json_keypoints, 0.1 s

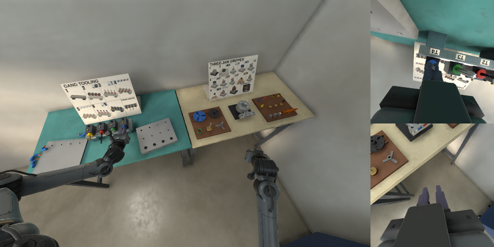R 530 -295 983, 60 -11 -79, -4 -99 11, 20. L 479 501 957, 81 42 -41, -47 88 -3, 5. Base. Head 15 60. Camera 224 17 1675, 49 13 -86, 26 -97 0
{"right": {"points": [457.4, -281.8, 1078.1, 530.7, -275.1, 981.2, 529.1, -315.2, 985.7]}, "left": {"points": [382.4, 451.1, 1006.9, 473.6, 512.2, 956.9, 485.2, 490.5, 957.7]}, "base": [0.0, 0.0, 0.000], "head": [0.260, 1.039]}

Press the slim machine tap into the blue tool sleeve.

{"right": {"points": [458.7, -280.8, 1078.3, 532.2, -274.1, 981.6, 530.6, -314.1, 986.0]}, "left": {"points": [385.0, 455.6, 1008.3, 478.1, 514.7, 959.8, 487.5, 497.1, 960.4]}, "base": [0.0, 0.1, 0.000]}
